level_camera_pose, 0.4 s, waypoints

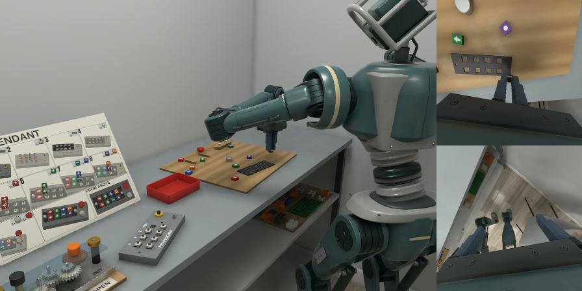R 662 344 1420, 0 100 0, 98 0 18, 110. L 204 471 1348, -1 100 1, 83 0 56, 12. Base. Camera 549, 0 33 95, 100 0 0
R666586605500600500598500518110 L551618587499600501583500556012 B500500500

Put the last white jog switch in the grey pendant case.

R665586605 L529617558500600500572500569000
